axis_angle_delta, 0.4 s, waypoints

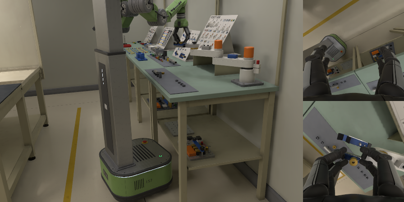R 407 -12 1021, 7 6 -100, 63 -78 0, 31, tips 18 -23 146, 18 24 146, -18 23 147, -18 -23 147. L 22 539 992, 0 0 -100, 68 73 0, 126, tips 18 74 147, 18 -74 147, -18 -74 147, -18 74 147. Base. Camera -643 -1604 1196, 42 85 -30, 89 -46 -4

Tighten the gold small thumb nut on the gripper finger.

right position: -0.1 0.0 -0.1; rotation: -0.71 0.63 -0.33 0.2; gripper: 2.7; thumb: 0.0 0.3 0.0; index: 0.0 -0.3 0.0; middle: 0.0 -0.4 0.0; ring: 0.0 0.4 0.0
left position: 0.0 0.0 0.0; rotation: -0.78 0.63 0.02 0.1
base: 0.0 0.0 0.0
